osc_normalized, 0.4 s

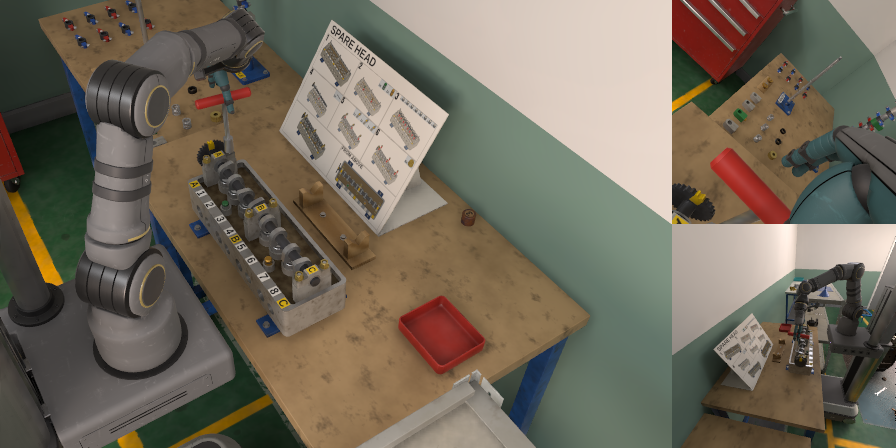R 393 347 291, 0 1 -100, 11 99 1, 81, tips 13 -9 104, 17 86 105, 3 87 105. Base. Camera -53 -719 1101, 39 58 -72, 84 -54 2

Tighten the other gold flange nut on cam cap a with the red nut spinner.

[-0.004, -0.001, 0.016, -0.143, 0.022, -0.028, -1.00, 0.000, 0.000, 0.000, 0.000, 0.000, 0.000, 0.000, 0.000, 0.000, 0.000, 0.000, 0.000]
